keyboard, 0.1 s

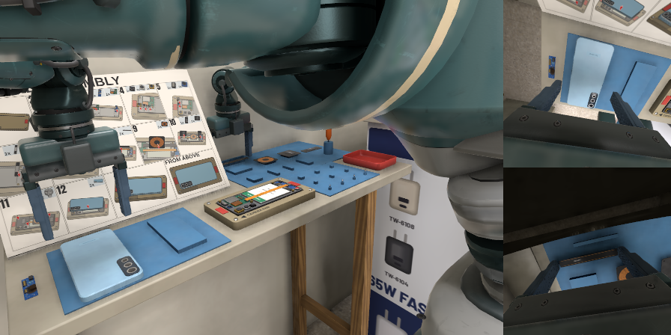R -71 251 860, -3 99 10, 79 -4 61, 110. L -244 197 414, 0 100 0, 80 0 61, 92. Base. Camera 271, -2 31 95, 100 6 0

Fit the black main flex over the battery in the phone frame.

R> d1 w1
